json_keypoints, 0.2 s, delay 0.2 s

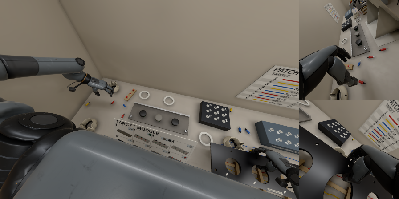R 304 -524 129, 0 0 -100, 100 2 0, 48, tips 16 14 124, 26 78 125, 6 79 124, -14 42 56. L 410 433 193, 0 0 -100, -36 93 0, 70, tips 17 -4 124, 27 -90 125, 6 -90 125, -13 -40 66. Base. Head 17 57. Camera 117 20 753, 52 16 -84, 29 -96 0
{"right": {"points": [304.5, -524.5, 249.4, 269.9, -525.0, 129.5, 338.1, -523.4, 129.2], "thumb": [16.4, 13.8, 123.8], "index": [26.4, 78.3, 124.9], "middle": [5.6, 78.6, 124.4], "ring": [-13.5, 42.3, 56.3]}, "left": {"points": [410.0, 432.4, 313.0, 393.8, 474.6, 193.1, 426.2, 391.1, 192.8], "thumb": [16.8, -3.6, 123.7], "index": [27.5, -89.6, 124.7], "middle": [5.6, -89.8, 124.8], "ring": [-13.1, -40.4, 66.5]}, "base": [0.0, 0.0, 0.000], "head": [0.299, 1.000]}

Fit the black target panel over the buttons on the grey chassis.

{"right": {"points": [354.3, -485.2, 253.0, 326.5, -485.7, 133.3, 379.9, -484.4, 132.8], "thumb": [19.8, 52.0, 112.6], "index": [24.5, 57.1, 120.7], "middle": [5.6, 59.3, 118.6], "ring": [-13.4, 42.4, 56.2]}, "left": {"points": [410.0, 433.1, 312.7, 393.8, 475.1, 192.8, 426.2, 391.6, 192.6], "thumb": [16.8, -3.5, 123.8], "index": [27.4, -89.7, 124.6], "middle": [5.6, -90.0, 124.8], "ring": [-13.2, -40.4, 66.6]}}
